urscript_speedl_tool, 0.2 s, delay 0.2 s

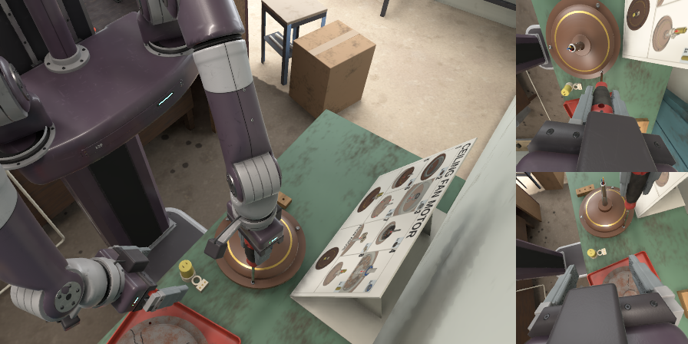R -174 660 272, 39 82 42, 73 0 -68, 94. L -6 665 323, 0 100 0, 61 0 -79, 33. Base. Camera 865, 0 80 60, 100 0 0

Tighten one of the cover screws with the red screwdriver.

speedl(in_tool([0.000, -0.002, 0.000, 0.00, 0.00, 0.00]), a=5) # right
rq_move(0) # right
speedl(in_tool([0.000, 0.004, 0.000, -0.02, 0.01, 1.09]), a=5) # left
rq_move(192) # left
set_base([0.000, 0.000, 0.00])
